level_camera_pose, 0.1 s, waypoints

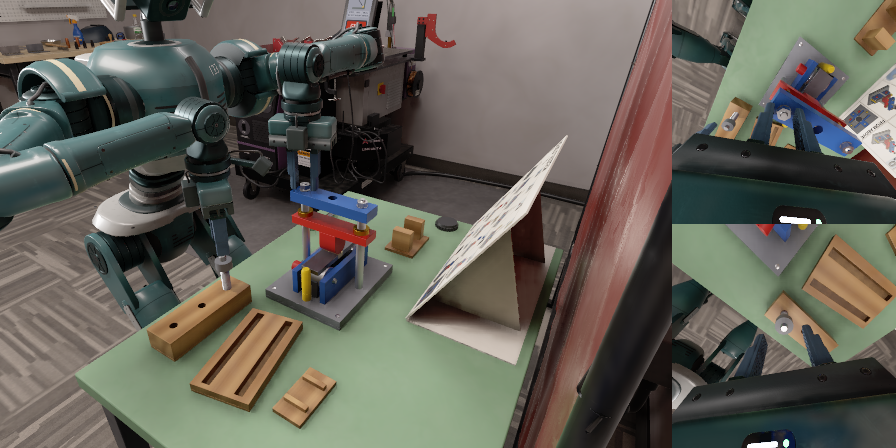R -197 379 619, 0 100 1, 38 1 -93, 50. L -55 312 718, 1 100 0, 98 -1 -22, 27. Base. Camera 522, 1 49 87, 100 -1 0
R451595405500600501538501407050 L486578429501600500598499478027 B500500500

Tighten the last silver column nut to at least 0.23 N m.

R451595405500600501537501407050 L486578429500600500591500542027 B501500500
